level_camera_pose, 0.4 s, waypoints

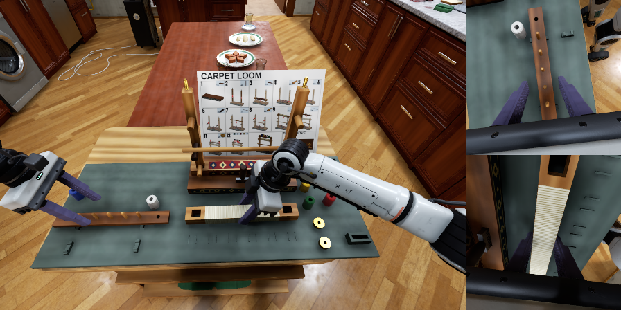R 30 578 286, -34 94 -1, 4 0 -100, 39. L -380 525 271, 34 94 2, 4 0 -100, 60. Base. Head 0 49. Camera 613, 0 75 66, 100 0 0
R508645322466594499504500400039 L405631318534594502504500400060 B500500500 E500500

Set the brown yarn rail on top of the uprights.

R509628314464593501503502400028 L409643318534594501503500400060
